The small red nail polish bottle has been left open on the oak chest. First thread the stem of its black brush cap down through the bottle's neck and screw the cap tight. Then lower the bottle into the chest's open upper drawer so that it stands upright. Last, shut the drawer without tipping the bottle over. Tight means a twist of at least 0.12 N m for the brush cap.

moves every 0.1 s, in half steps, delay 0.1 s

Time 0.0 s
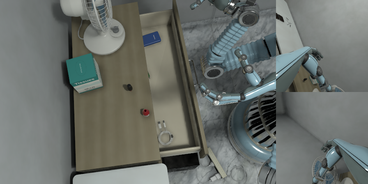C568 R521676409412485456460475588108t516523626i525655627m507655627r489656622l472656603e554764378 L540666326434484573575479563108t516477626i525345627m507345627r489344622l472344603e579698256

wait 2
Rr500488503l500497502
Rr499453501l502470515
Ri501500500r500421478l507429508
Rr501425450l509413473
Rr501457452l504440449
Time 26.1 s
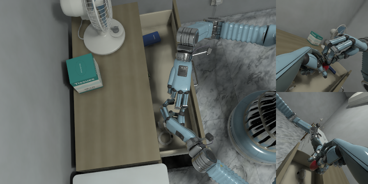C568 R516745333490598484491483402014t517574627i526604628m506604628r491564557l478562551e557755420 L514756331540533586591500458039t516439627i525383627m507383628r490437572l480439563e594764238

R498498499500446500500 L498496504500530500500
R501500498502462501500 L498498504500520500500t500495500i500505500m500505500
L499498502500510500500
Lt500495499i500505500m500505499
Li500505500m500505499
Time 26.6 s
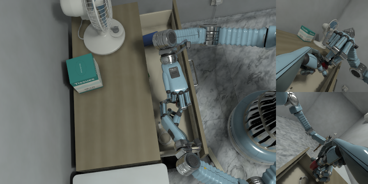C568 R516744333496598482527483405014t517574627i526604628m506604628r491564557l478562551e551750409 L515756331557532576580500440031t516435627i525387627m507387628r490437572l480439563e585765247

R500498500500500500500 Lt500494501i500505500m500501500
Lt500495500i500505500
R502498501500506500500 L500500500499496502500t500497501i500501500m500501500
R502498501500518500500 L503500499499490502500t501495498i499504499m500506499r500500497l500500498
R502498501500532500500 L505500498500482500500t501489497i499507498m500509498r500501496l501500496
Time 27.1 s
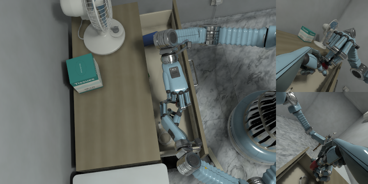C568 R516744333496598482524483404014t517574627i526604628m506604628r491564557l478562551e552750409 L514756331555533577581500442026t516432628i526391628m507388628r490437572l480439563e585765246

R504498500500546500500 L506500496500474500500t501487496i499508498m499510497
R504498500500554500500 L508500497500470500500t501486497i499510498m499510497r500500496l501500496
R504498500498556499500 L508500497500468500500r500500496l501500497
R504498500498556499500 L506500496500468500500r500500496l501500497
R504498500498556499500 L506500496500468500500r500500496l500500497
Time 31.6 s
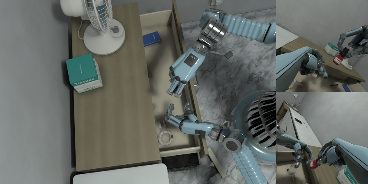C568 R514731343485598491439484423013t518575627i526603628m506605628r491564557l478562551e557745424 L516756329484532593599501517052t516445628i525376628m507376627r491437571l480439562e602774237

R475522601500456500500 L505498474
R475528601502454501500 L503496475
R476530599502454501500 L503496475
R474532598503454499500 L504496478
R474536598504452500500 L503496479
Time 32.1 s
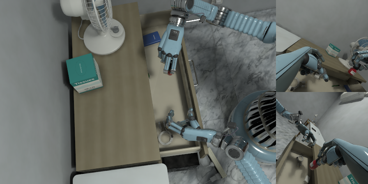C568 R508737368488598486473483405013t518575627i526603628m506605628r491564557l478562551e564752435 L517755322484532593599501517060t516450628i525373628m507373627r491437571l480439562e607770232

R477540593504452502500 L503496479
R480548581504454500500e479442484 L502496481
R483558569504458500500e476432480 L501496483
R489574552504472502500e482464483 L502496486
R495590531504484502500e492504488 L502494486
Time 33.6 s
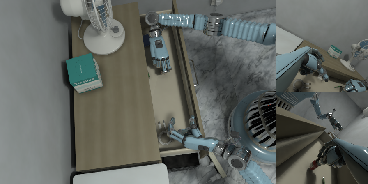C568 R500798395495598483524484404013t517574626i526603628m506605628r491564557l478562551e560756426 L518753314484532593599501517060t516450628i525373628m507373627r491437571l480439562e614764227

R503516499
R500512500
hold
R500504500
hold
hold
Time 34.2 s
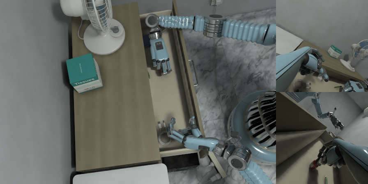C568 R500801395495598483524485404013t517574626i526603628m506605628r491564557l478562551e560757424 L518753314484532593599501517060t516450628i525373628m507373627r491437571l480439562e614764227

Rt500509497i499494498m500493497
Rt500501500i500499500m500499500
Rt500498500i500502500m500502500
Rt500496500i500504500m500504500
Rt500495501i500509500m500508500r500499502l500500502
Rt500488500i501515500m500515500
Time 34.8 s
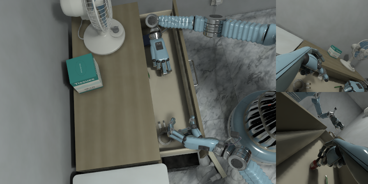C568 R500801395495598483524485404018t517572627i526605628m506607628r491564557l478562551e560757424 L518753314484532593599501517060t516450628i525373628m507373627r491437571l480439562e614764227

Rt500489500i499511499m501509499r500500506l501498507
Rt500493500i499505500r500499505l502497506
Rt499499501i499500500m501499500r500499509l502499507
Rt500502499i500499500m500499500l501500505
Rt500502498r500500506l500501504
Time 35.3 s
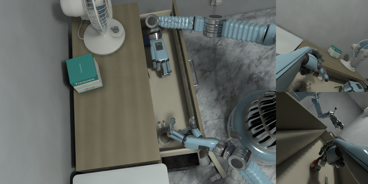C568 R500802395495598483524485404042t516560629i526618628m507618627r491562567l479560560e559757424 L518753314484532593599501517060t516450628i525373628m507373627r491437571l480439562e614764226

Rl501501502
Rr500501502
hold
R500492500
R500472500
R502446501
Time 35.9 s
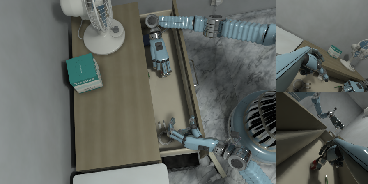C568 R500801395495598483524485404041t516561627i526618627m507617627r491563571l480561563e560757425 L518753314484532593599501517060t516450628i525373628m507373627r491437571l480439562e614764227

R502420501 L501498498
R502404501
R501396498
R502394501
R505392503497504497500e497450512
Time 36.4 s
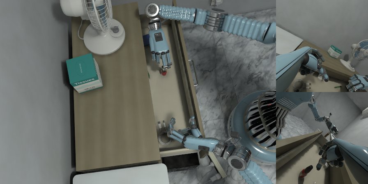C568 R500782396495599484524485404041t516561627i526618627m507617627r491563571l480561563e560750429 L518753314484532593599501517060t516450628i525373628m507373627r491437571l480439562e614763226

R515406511495514491500 L502500501
R530438525493530481500
R541468534489542475500
R546486539487546472500
R546492539487548472500
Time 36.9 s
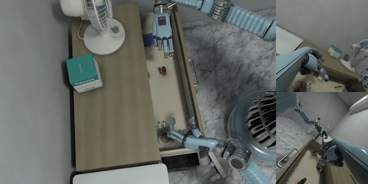C568 R506758400503598480501480402041t516561627i526618627m507617627r491563571l480561563e568746441 L518753314484532593599501517060t516450628i525373628m507373627r491437571l480439562e614764226

R547496537487548472500
R549496538487546472500
R547496537486546474500
R550498534487544472500
R558504531487544472500e607522532
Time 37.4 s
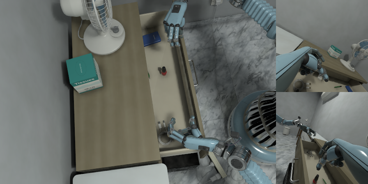C568 R520756410515592464452475416041t516561627i526618627m507617627r491563571l480561563e596750460 L518753314484532593599501516060t516450628i525373628m507373627r491437571l480439562e614764226

R569516527488546473500e613540521
R580526526488546473500
R587532522489544471500
R592534520489544471500
R586542518488542473500
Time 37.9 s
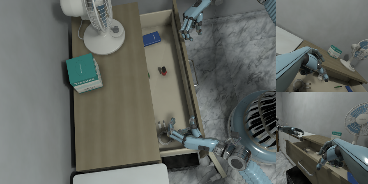C568 R540760417518582446415485449041t516561627i526618627m507617627r491563571l480561563e630759466 L518753314484532593599501516060t516450628i525373628m507373627r491437571l480439562e614764226

R575562515489538475500
R552580511491528481500
R518590504496514489500e547524475
R493592501
R487584500
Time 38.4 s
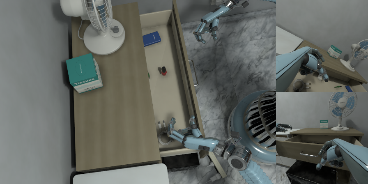C568 R556778419514574434402499479041t516561627i526618627m507617627r491563571l480561563e658766459 L518753314484532593599501517060t516450628i525373628m507373627r491437571l480439562e614764226

R487570499
R490556498
R494542499
hold
R500504500
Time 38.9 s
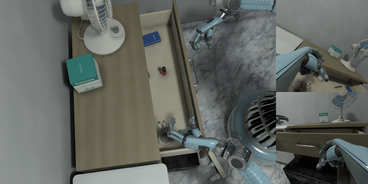C568 R553796419514574434402500478041t516561627i526618627m507617627r491563571l480561563e656774456 L518753314484532593599501517060t516450628i525373628m507373627r491437571l480439562e614764226

hold
hold
R487498499
R475498497
R472500498
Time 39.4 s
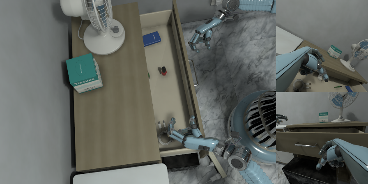C568 R551797419514574435402500479041t516561627i526618627m507617627r491563571l480561563e655774456 L518753314484532593599501517060t516450628i525373628m507373627r491437571l480439562e614764226

R473500496
R473498496
R471498496
R465500495
R456500495
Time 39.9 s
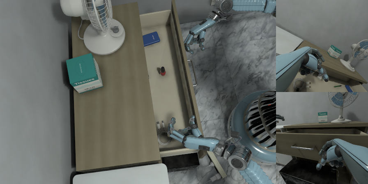C568 R543797418514574435402500479040t516561627i526618627m507616627r491563571l480561563e647775458 L518753314484532593599501517060t516450628i525373628m507373627r491437571l480439562e614764227

R443500494m500502500
R431500492
R429500491m500503500
R434498491
R440498492
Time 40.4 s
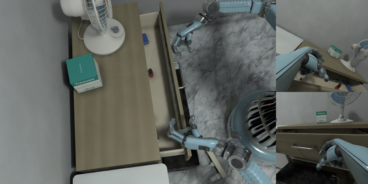C568 R526797416514574435402500478040t516561627i526618627m507617627r491563571l480561563e632775459 L518753313484532593599501517060t516450628i525373628m507373627r491437571l480439562e614764226

R447498495
R456500495e459494499
R462500496m500502500
R469498497
R477498498
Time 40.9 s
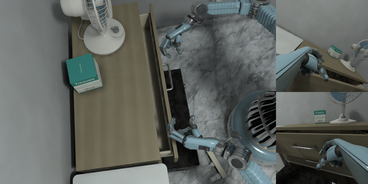C568 R513797414515574435402500478040t516561627i526618627m507617627r491563571l480561563e618774459 L518753314484532593599501517060t516450628i525373628m507373627r491437571l480439562e614764226

R487498499
hold
hold
R487500499
R475500497m501502499
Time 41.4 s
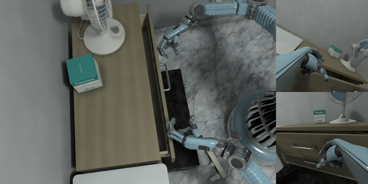C568 R511797414514574435402500479040t516561627i526618627m507617628r491563571l480561563e615774458 L518753314484532593599501517060t516450628i525373628m507373627r491437571l480439562e614764226

R466498497
R467498496
R471498496
R475498497m500503500
R478498499
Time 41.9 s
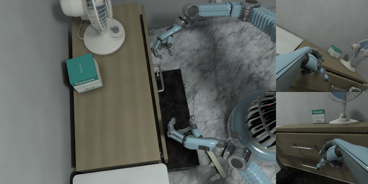C568 R503797413514574435402500479041t516561627i526618627m507617627r491563571l480561563e607775456 L518753314484532593599501517060t516450628i525373628m507373627r491437571l480439562e614764226

R481498498
R484498497m499502500
R487500499
hold
R497500501
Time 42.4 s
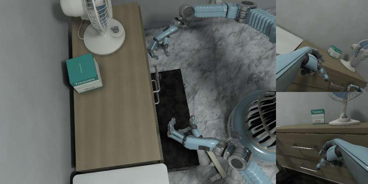C568 R498797412514574435402500479041t516561627i526618627m507618627r491563571l480561563e602774454 L518753314484532593599501517060t516450628i525373628m507373627r491437571l480439562e614764226

Rm500501500
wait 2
R496500500
R494500499
R494500499
Rm500501500
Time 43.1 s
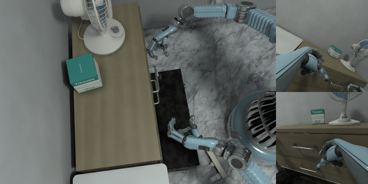C568 R497797412514575435402500479041t516561627i526618627m507618627r491563571l480561563e601775453 L518753314484532593599501517060t516450628i525373628m507373627r491437571l480439562e614764226

hold
hold
R497500501
R494500499
R494500499
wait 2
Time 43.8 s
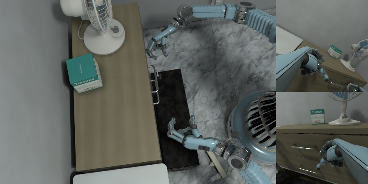C568 R496797412514575435402500479040t516561627i526618627m507617627r491563571l480561563e600774453 L518753314484532593599501517060t516450628i525373628m507373627r491437571l480439562e614764226

R496500500
R494500499
Rm499502500
hold
Rm499503500
hold
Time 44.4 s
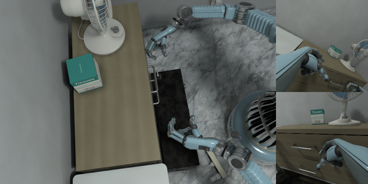C568 R496797412514575435402499479040t516561627i526618627m506616628r491563571l480561563e599775453 L518753314484532593599501517060t516450628i525373628m507373627r491437571l480439562e614764226

R499500502m500503499
R516490503499500497500m500504499
R537478506t500494500i500506500m500510499
R555470505t500490500i500510500m500510500
R563466507m500507500
R561466506m500502500 L500500500
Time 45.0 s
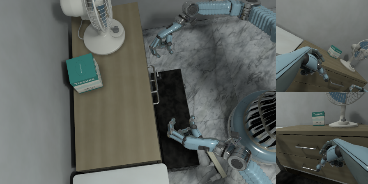C568 R504792413514574435402500479055t516555628i526625628m507627627r491563571l480561563e606773456 L518753314484532593599501517060t516450628i525373628m507373627r491437571l480439562e614764226

R557470506
R548474505
R539478502e534488511
R523488502e519492507
Re505496503
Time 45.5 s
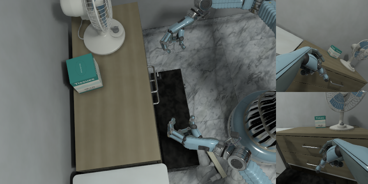C568 R517784415514575435402500479059t516552628i526627627m507628627r491563571l480561563e619769462 L518753314484532593599501516060t516450628i525373628m507373627r491437571l480439562e614764226

hold
L502498501
hold
hold
L500500500
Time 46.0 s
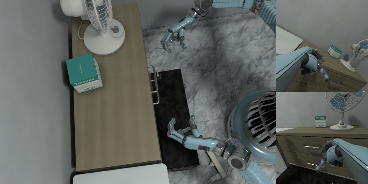C568 R517784415514574435402500479059t516552628i526627627m507628627r491563571l480561563e620768462 L518753314484532593599501517060t516450628i525373628m507373627r491437571l480439562e614764226

hold
hold
hold
hold
hold
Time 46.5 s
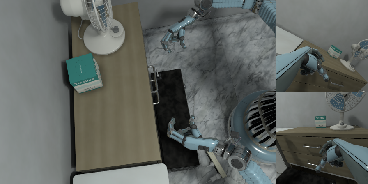C568 R517785415515574435402500479059t516552628i526627627m507628627r491563571l480561563e620768462 L518753314484532593599501517060t516450628i525373628m507373627r491437571l480439562e614764226

done
